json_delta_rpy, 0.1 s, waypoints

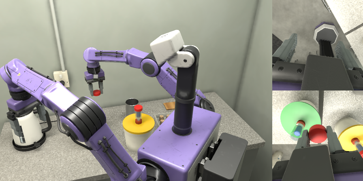R 627 -194 294, -1 0 -100, -52 -85 1, 42. L 525 263 417, 0 0 -100, 0 -100 0, 94. Base. Camera -204 652 977, 48 -72 -50, -83 -55 -2

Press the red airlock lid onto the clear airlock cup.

{"right": {"position": {"x": 16.4, "y": 57.3, "z": -4.3}, "rotation": {"roll": 0.1, "pitch": 0.1, "yaw": 4.9}, "grip": 0.34}, "left": {"position": {"x": 0.2, "y": 0.0, "z": -0.1}}}
